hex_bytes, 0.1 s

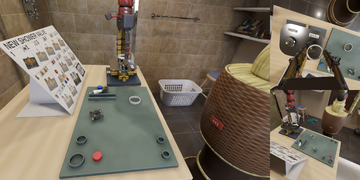R -43 201 709, 0 100 -1, 47 -1 -88, 58. Camera 372, 4 51 86, 100 -8 0

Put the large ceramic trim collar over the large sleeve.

81C7C7840800800800981
